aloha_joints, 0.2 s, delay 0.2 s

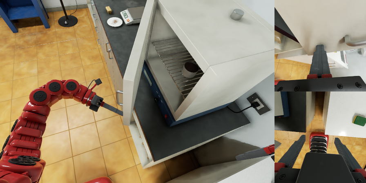R joints 15 37 -22 3 17 -39 34, 647 25 393, 0 0 -100, 0 -100 0, 80. L joints 58 4 21 21 -66 34 -12, 413 378 162, 75 -58 -33, 8 -41 91, 0. Torso joints 877. Camera 344 125 785, 24 46 -85, 94 -34 8
[1.018, 0.067, 0.369, 0.371, -1.159, 0.590, -0.209, 0.00, 0.262, 0.649, -0.381, 0.055, 0.291, -0.685, 0.600, 1.00, 0.877]

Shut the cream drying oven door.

[0.869, 0.062, 0.330, 0.386, -1.235, 0.539, -0.215, 0.02, 0.263, 0.649, -0.381, 0.056, 0.291, -0.685, 0.600, 1.00, 0.877]
